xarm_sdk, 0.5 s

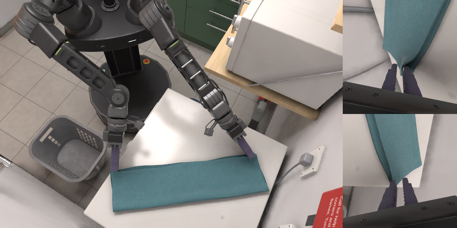R 746 -119 896, 67 -30 -68, 68 -10 72, 16. L 829 372 894, 72 42 -56, -65 9 -76, 16. Camera 1028 4 1810, -42 13 -90, 27 96 1
right.set_servo_cartesian([746.1, -119.2, 895.7, 133.1, 7.8, 73.5])
right.set_gripper_position(122)
left.set_servo_cartesian([829.4, 371.9, 894.0, -126.4, 19.5, -73.5])
left.set_gripper_position(124)

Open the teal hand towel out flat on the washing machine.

right.set_servo_cartesian([718.8, -107.5, 934.0, 133.2, 7.9, 73.4])
left.set_servo_cartesian([799.1, 354.9, 927.8, -126.6, 19.5, -73.5])
